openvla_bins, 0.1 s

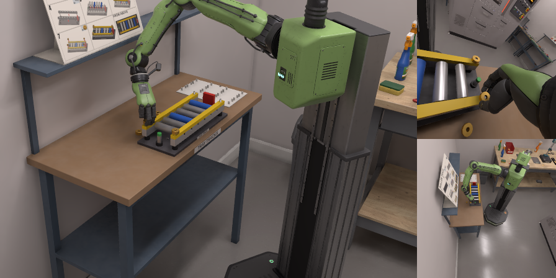R -221 -69 1895, -9 85 52, 37 51 -78, 20, tips 15 27 124, 24 61 125, 7 63 125, -10 40 64. Base. Camera 964, 5 -87 -49

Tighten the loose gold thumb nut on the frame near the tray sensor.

128 128 128 127 137 132 14 128 131 126 128 126 127 128 126 127 128 128 127 128 128 128
